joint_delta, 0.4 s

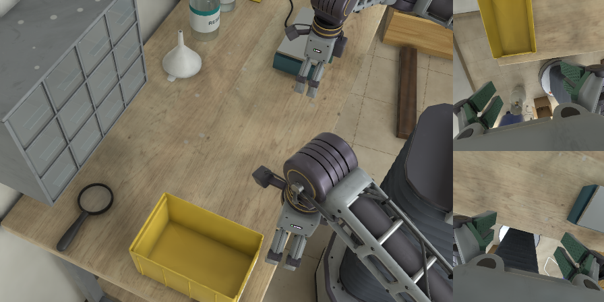R joints 89 16 -64 93 90 -115 76, 508 18 1075, 0 0 -100, 0 -100 0, 112. L joints 16 111 9 109 120 -101 31, 418 456 1155, 7 -5 -100, 15 -99 6, 112. Torso joints 255. Camera 390 833 1920, 21 -52 -83, -91 -42 4

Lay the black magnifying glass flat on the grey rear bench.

L568477437501486503518500
